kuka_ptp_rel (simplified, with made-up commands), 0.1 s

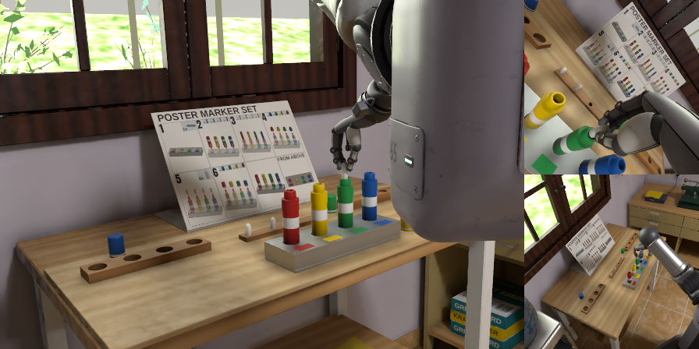R joints 148 46 -98 111 109 -60 -124, 65 -599 170, 5 -4 -100, 58 -81 7, 3, tips 13 30 104, 20 47 105, 6 44 105, -9 37 47. Torso joints 833. Base. Camera 231 371 365, 0 -98 -21, -100 1 -4

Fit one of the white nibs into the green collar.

PTP_REL {A1 0.01, A2 0.16, A3 0.14, A4 -0.04, A5 0.16, A6 0.09, A7 -0.18}
GRIP(0.0)
